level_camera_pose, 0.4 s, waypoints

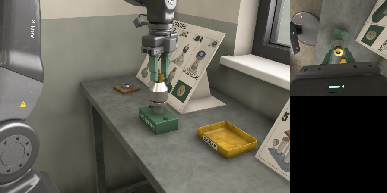R 42 260 775, 0 100 0, 65 0 76, 38. Base. Camera 425, 0 39 92, 100 0 0
R511565444500600500565500576038 B500500500

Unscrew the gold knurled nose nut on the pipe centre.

R510565444500600500600500505038
